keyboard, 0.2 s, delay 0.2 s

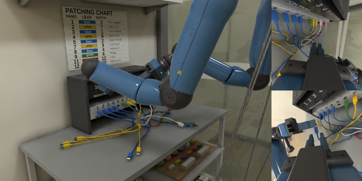R 6 201 923, -80 60 1, 44 58 69, 24. L -71 225 938, 40 53 74, 55 -79 26, 7. Base. Camera 437, -1 24 97, 100 4 0

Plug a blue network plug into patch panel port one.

R> a17 f11 s1 i2 j1 L> x7
